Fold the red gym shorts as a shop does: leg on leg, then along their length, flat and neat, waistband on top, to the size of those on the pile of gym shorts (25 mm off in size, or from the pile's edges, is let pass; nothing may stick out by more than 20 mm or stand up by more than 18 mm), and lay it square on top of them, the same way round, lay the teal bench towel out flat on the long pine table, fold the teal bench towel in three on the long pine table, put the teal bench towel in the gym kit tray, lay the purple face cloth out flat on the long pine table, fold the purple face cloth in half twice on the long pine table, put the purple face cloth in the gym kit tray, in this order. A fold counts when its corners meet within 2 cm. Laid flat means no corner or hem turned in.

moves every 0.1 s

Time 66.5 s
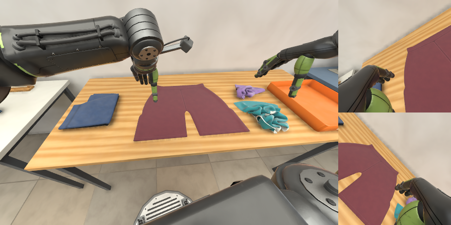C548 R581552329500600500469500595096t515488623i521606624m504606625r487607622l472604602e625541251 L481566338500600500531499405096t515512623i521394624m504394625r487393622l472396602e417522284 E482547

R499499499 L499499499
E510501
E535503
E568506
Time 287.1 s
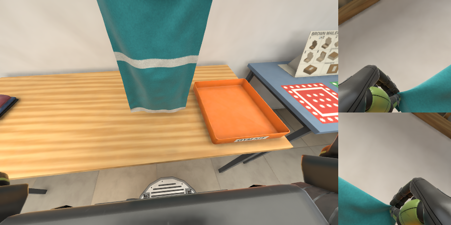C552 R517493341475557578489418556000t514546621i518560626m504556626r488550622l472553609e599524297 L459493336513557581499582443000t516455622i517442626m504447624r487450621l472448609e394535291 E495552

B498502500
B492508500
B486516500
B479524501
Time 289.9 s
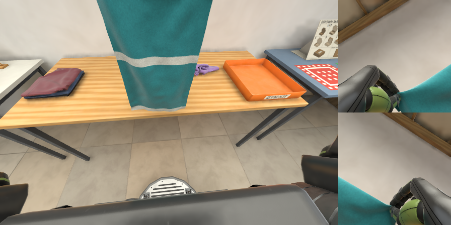C552 R517493341475557578489418556000t514546621i518560626m504556625r488550622l472553609e599524297 L459493336512557581499582443000t516455622i517442626m504447624r487450621l472448609e394535291 E495552

hold
hold
hold
hold
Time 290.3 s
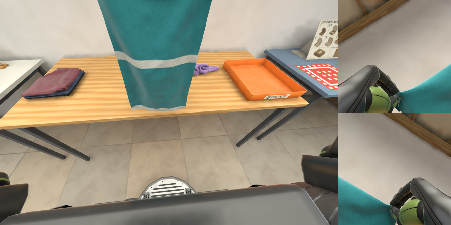C552 R517493341475557578489418556000t514546621i518560626m504556625r488550622l472553609e599524297 L459493336512557581499582443000t516455622i517442626m504447624r487450621l472448609e394535290 E495552

hold
hold
hold
hold
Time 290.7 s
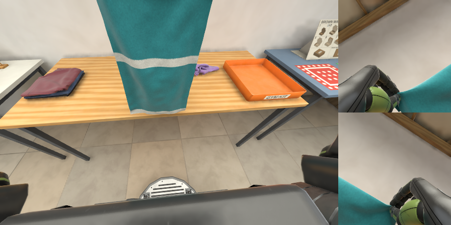C552 R517493341475557578489418556000t514546621i518560626m504556625r488550622l472553609e599524297 L459493336512557581499582443000t516455622i517442626m504447624r487450621l472448609e394535291 E495552

hold
hold
hold
hold
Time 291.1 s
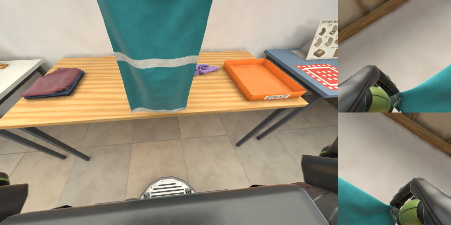C552 R517493341475557578489418556000t514546621i518560626m504556625r488550622l472553609e599524297 L459493336512557581499582443000t516455622i517442626m504447624r487450621l472448609e394535291 E495552

hold
hold
hold
hold
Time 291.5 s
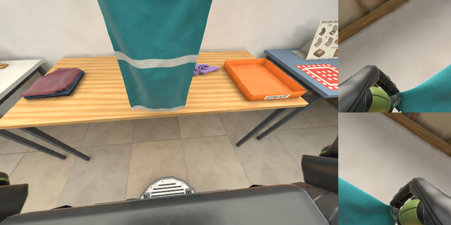C552 R517493341475557578489418556000t514546621i518560626m504556625r488550622l472553609e599524297 L459493336512557581499582443000t516455622i517442626m504447624r487450621l472448609e394535291 E495552

hold
hold
hold
hold
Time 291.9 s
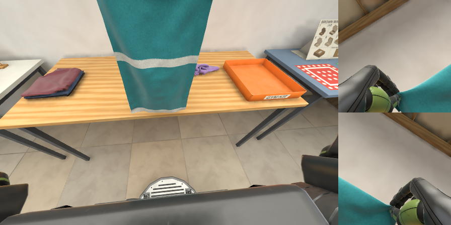C552 R517493341475557578489418556000t514546621i518560626m504556625r488550622l472553609e599524297 L459493336512557581499582443000t516455622i517442626m504447624r487450621l472448609e394535291 E495552

hold
hold
hold
hold
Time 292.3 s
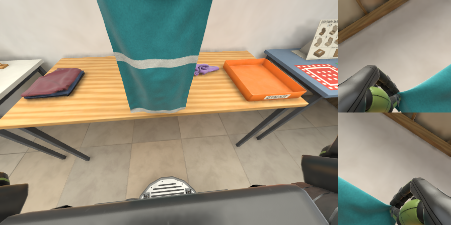C552 R517493341475557578489418556000t514546621i518560626m504556625r488550622l472553609e599524297 L459493336512557581499582443000t516455622i517442626m504447624r487450621l472448609e394535291 E495552

hold
hold
hold
hold
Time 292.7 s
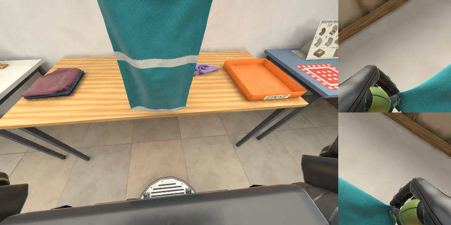C552 R517493341475557578489418556000t514546621i518560626m504556625r488550622l472553609e599524297 L459493336512557581499582443000t516455622i517442626m504447624r487450621l472448609e394535291 E495552

hold
R500507495499500500500 L500507495499500500500
R500515492498501499500 L501515492498499500500
R500521491497501499500 L501520491497499500500
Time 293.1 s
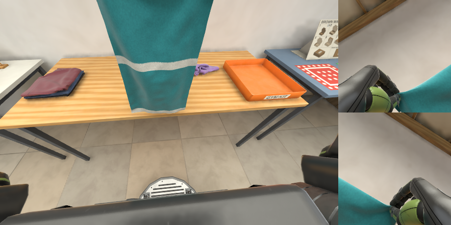C552 R517496339475558577489419557000t514546621i518560626m504556625r488550622l472553609e599525297 L459496334512558580499581441000t516455622i517442626m504447624r487450621l472448609e393536290 E495552

R501523491496501499500 L501522491497499501500
R501525491496501499500 L501525491496499501500
R500527492496501499500 L501527491496499501500
R500529493496501499500 L501529492496499501500
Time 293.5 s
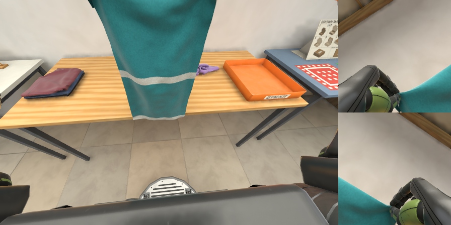C552 R517507336477563575489422562000t514546621i518560626m504556625r488550622l472553609e601528297 L459507331510563577499578437000t516455622i517442626m504447624r487450621l472448609e392540290 E495552

R500530494495500499500e505509499 L501530494495498500500
R500532497495500499500e505509498 L500531497494498500500
R500533499495501499500 L500533499494499501500
R500535500494501498500 L500535500494500501500e492518496
